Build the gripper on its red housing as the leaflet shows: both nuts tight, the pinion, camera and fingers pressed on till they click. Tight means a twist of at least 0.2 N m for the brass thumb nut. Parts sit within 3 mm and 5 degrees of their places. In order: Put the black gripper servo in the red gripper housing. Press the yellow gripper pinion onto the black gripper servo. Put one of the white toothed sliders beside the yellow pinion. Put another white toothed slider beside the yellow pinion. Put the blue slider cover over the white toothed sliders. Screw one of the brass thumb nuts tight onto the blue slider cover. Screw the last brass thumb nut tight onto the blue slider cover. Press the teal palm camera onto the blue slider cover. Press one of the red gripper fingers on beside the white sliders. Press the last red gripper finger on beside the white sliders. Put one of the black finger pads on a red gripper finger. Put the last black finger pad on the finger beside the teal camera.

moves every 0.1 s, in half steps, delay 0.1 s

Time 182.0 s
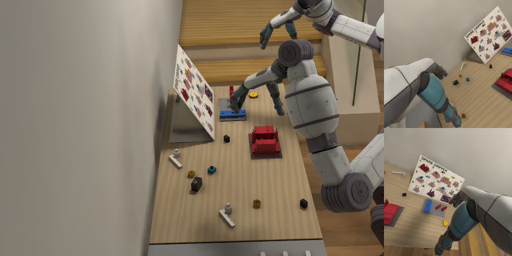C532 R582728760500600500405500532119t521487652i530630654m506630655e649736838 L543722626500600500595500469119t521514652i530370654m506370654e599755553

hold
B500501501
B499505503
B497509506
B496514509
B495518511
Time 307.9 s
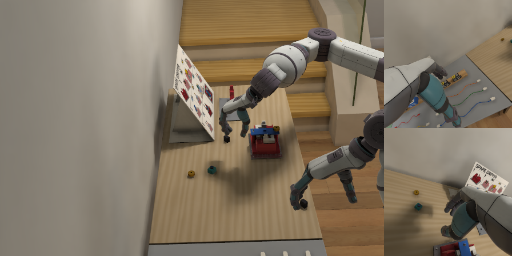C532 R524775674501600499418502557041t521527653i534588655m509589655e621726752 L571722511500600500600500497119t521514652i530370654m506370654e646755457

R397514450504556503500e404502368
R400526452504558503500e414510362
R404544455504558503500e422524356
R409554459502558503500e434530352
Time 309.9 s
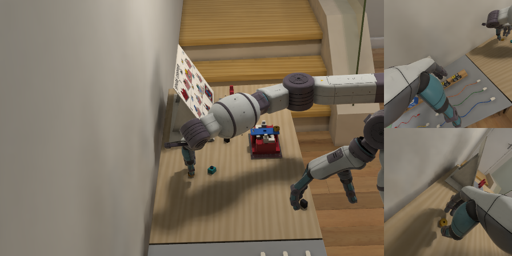C532 R482799654500600500493500600041t521527653i534588655m509589655e586738679 L571722511500600500600500497119t521514652i530370654m506370654e646755457

R502524499t500503500i500497500m500498500
R500516500t500506500i500494500m500494500
R498512501
Rt500505500i500494500m500494500
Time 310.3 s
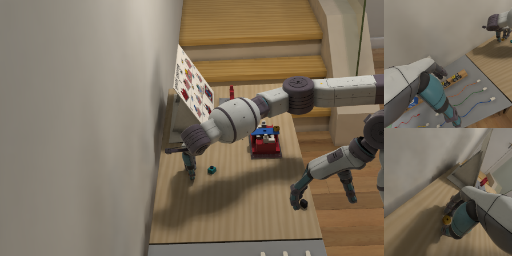C532 R482803654500600500493500600033t521531653i534584655m509585655e586742679 L571722511500600500600500497119t521514652i530370654m506370654e646755457

R500502500t500504500i500494500m500494500
Rt500504500i500494500m500494500
Rt500504500i500494500m500494500
Rt500505500i500494500m500494500
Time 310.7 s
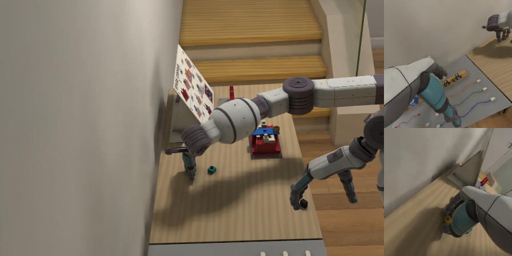C532 R482804654500600500493500600022t521535653i534577655m509578655e586742679 L571722511500600500600500497119t521514652i530370654m506370654e646755457

Rt500505500i500494500m500494500
Rt500503499i500498499m500498499
Rt501508498i499497498m500498498
Rt501512496i499495498m499496497
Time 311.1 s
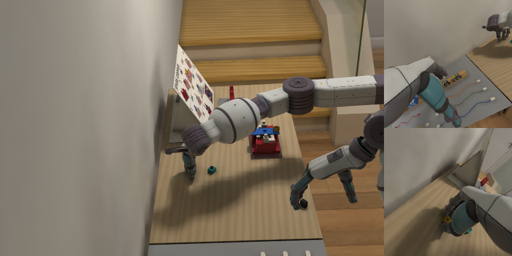C532 R482804654500600500493500600018t521536654i534574655m509575655e586742679 L571722511500600500600500497119t521514652i530370654m506370654e646755457

R500496500t501513496m499495497
R502486503500498500500t501513497i499493498m500494498
R509470509500490500500m500494498e503476539
R520458516500480500500e511468574
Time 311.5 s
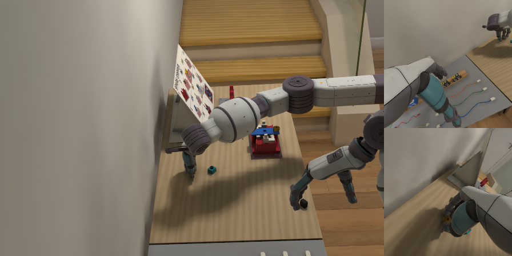C532 R482802654500600500491500600016t522538653i534574655m509575654e586742680 L571722510500600500600500497119t521514652i530370654m506370654e646755457

R538448527500468500500e521466612
R554444536500456500500e534464639
R569442546499446498500e550462655
R579440552496440497500e562464658
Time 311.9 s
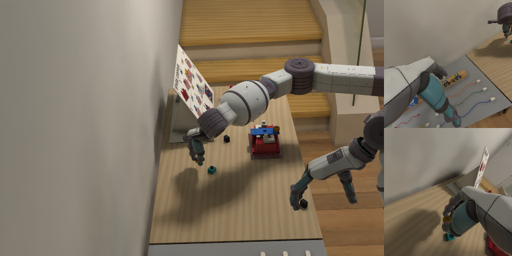C532 R491791661499600501464498593016t521538653i534574655m509575655e590734702 L571722511500600500600500497119t521514652i530370654m506370654e646755457

R587448557496438497500e577474656
R589456558499436498500e589482647
R592466559499436498500e601486641
R593474556498436497500e610492631
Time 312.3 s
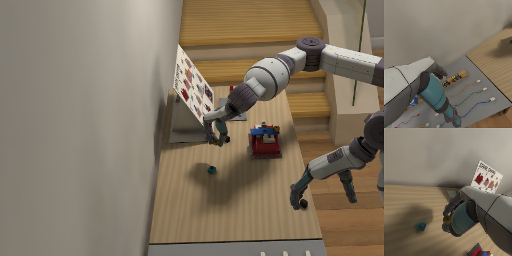C532 R510780673499600501426498567016t521538653i534574655m509575654e607728735 L571722511500600500600500497119t521514652i530370654m506370654e646755457

R592482559498436497500e614504619
R591494561498436497500e620512609
R590502562496438497500e626518599
R586504560497440499500e625518584
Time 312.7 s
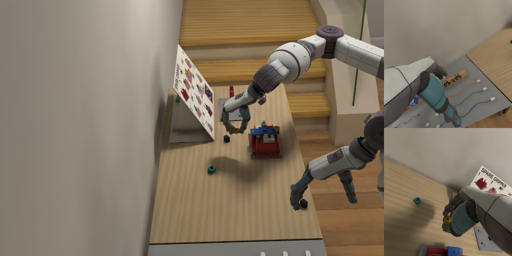C532 R530778685499600501403499525016t521538653i534574655m509575654e631728761 L571722511500600500600500497119t521514652i530370654m506370654e646755457

R571508550497452499500e606510563
R554512536497464499500e577508540
R531512519499478498500e544508521
R514512508498490497500
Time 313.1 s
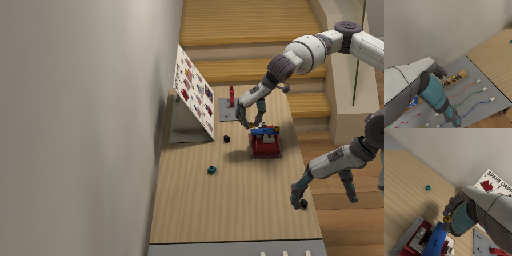C532 R545779695498600501400499492016t521538653i534574655m509575654e654731776 L571721511500600500600500497119t521514652i530370654m506370654e647755457

R502508503
hold
hold
hold
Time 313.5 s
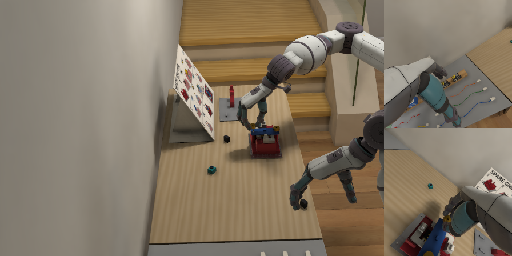C532 R545781695500600500401500490016t521538653i534574655m509575654e657732777 L571722511500600500600500497119t521514652i530370654m506370654e646755457

hold
R503504501
R505508504499500503500
R505510504
R502510503
